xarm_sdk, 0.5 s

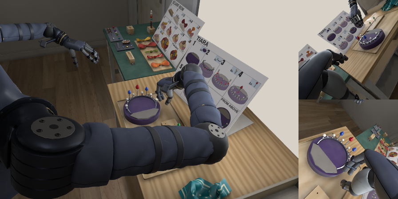R 600 -82 115, 3 4 -100, 21 98 4, 18, tips 15 31 124, 24 63 126, 6 63 125, -10 40 66, -21 39 59. L 547 365 145, 15 -31 -94, -41 84 -35, 96, tips 15 12 123, 21 -106 124, 4 -106 125, -13 -107 122, -28 -104 102. Base. Camera 7 -477 738, 59 47 -66, 63 -78 1
right.set_servo_cartesian([600.1, -81.7, 114.7, 177.5, 1.2, 167.7])
right.set_gripper_position(158)
right.move_thumb(15.2, 30.5, 124.5)
right.move_index(23.6, 63.2, 125.6)
right.move_middle(6.3, 63.5, 125.2)
right.move_ring(-9.9, 40.1, 66.1)
right.move_little(-21.1, 38.9, 59.2)
left.set_servo_cartesian([547.3, 365.5, 144.9, -159.7, -0.2, -154.3])
left.set_gripper_position(850)
left.move_thumb(15.0, 12.0, 123.1)
left.move_index(21.1, -105.7, 124.2)
left.move_middle(4.0, -106.2, 125.3)
left.move_ring(-12.6, -106.9, 121.5)
left.move_little(-28.2, -104.4, 102.2)
base.move(0.0, 0.0, 0.0)

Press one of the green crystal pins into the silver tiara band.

right.set_servo_cartesian([574.1, -173.3, 100.3, 177.9, 2.8, 172.1])
right.set_gripper_position(155)
right.move_thumb(15.3, 30.6, 124.5)
right.move_index(23.6, 62.9, 125.9)
right.move_ring(-10.0, 39.8, 66.2)
right.move_little(-21.0, 38.9, 58.9)
left.set_servo_cartesian([547.1, 365.5, 145.1, -159.8, -0.2, -154.3])
left.move_thumb(15.0, 11.9, 123.1)
